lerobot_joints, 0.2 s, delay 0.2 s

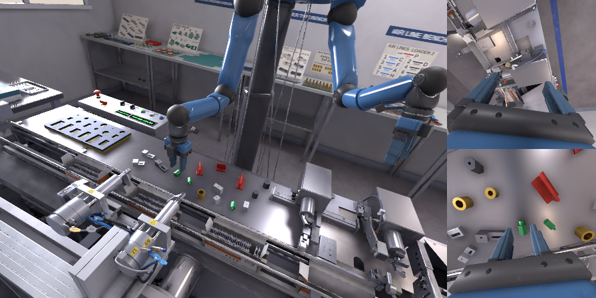R joints 43 9 90 0 -99 -2, 384 -493 946, 0 0 -100, 65 76 0, 37. L joints -6 38 88 0 -113 29, 658 155 1186, 23 -3 -97, -38 92 -11, 94. Torso joints 845. Base. Camera 1059 -518 1523, -78 23 -58, 20 97 12
{"right_j1.pos": 42.5, "right_j2.pos": 8.8, "right_j3.pos": 90.1, "right_j4.pos": 0.1, "right_j5.pos": -99.0, "right_j6.pos": -1.7, "right_grip.pos": 39, "left_j1.pos": -6.0, "left_j2.pos": 38.0, "left_j3.pos": 88.2, "left_j4.pos": 0.1, "left_j5.pos": -113.1, "left_j6.pos": 29.1, "left_grip.pos": 100, "t1.pos": 845.0, "forward.pos": 0.0, "left.pos": 0.0, "turn_left.pos": 0.0}

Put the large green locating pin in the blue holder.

{"right_j1.pos": 42.3, "right_j2.pos": 9.5, "right_j3.pos": 88.3, "right_j4.pos": -0.2, "right_j5.pos": -97.7, "right_j6.pos": -1.0, "right_grip.pos": 39, "left_j1.pos": -5.4, "left_j2.pos": 38.8, "left_j3.pos": 86.8, "left_j4.pos": -0.1, "left_j5.pos": -113.4, "left_j6.pos": 28.5, "left_grip.pos": 100, "t1.pos": 845.0, "forward.pos": 0.0, "left.pos": 0.0, "turn_left.pos": 0.0}
